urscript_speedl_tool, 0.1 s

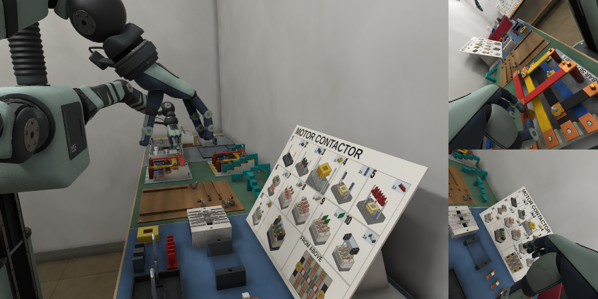R -82 90 481, -1 100 0, 89 1 46, 81, tips 13 -10 103, 18 89 104, 3 90 105, -11 90 102. L -242 311 1338, 0 100 0, -44 0 90, 7, tips 14 -25 91, 15 -51 91, 6 -37 54, -8 -35 48. Base. Camera 394, -1 23 97, 100 4 0

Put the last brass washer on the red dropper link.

speedl(in_tool([0.000, 0.000, 0.000, 0.00, 0.00, 0.00]), a=5) # right
rq_move(0) # right
set_thumb([0.000, 0.000, 0.000]) # right
set_index([0.000, 0.000, 0.000]) # right
set_middle([0.000, 0.000, 0.000]) # right
set_ring([0.000, 0.000, 0.000]) # right
speedl(in_tool([-0.012, -0.094, -0.026, 0.02, 0.04, -1.22]), a=5) # left
rq_move(255) # left
set_thumb([0.000, 0.000, 0.000]) # left
set_index([0.000, 0.000, 0.000]) # left
set_middle([0.000, 0.000, 0.000]) # left
set_ring([0.000, 0.000, 0.000]) # left
set_base([0.000, 0.000, 0.00])
